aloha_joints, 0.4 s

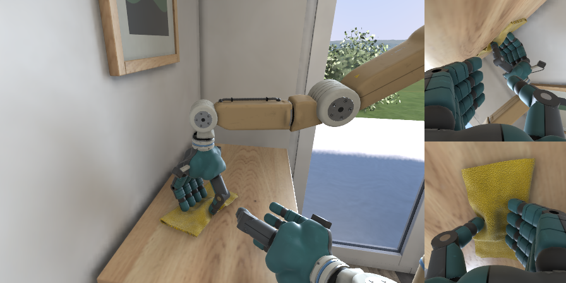R joints 54 1 39 7 -89 38, 659 -124 980, 2 0 -100, 91 -42 1, 46, tips 0 -37 180, 43 35 183, 14 35 183, -14 35 183, -43 35 183. L joints -6 -4 101 69 -59 158, 497 22 1053, 57 -79 -21, 73 39 56, 49, tips 0 39 180, 43 -36 184, 14 -36 184, -14 -36 184, -43 -36 184. Torso joints 724. Camera 506 472 1423, 19 -91 -38, -98 -20 0
[-0.110, -0.068, 1.762, 1.207, -1.026, 2.763, 0.32, 0.000, 0.039, 0.180, 0.043, -0.036, 0.184, 0.014, -0.036, 0.184, -0.014, -0.036, 0.184, -0.043, -0.036, 0.184, 0.945, 0.013, 0.676, 0.120, -1.552, 0.670, 0.29, 0.000, -0.037, 0.180, 0.043, 0.035, 0.183, 0.014, 0.035, 0.183, -0.014, 0.035, 0.183, -0.043, 0.035, 0.183, 0.724]

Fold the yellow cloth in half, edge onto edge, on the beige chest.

[-0.109, -0.068, 1.762, 1.207, -1.027, 2.763, 0.32, 0.000, 0.040, 0.180, 0.043, -0.036, 0.184, 0.014, -0.036, 0.184, -0.014, -0.036, 0.184, -0.043, -0.036, 0.184, 1.146, 0.053, 0.283, 0.246, -1.430, 0.619, 0.33, 0.000, -0.039, 0.180, 0.043, 0.038, 0.184, 0.014, 0.038, 0.184, -0.014, 0.038, 0.184, -0.043, 0.038, 0.184, 0.724]
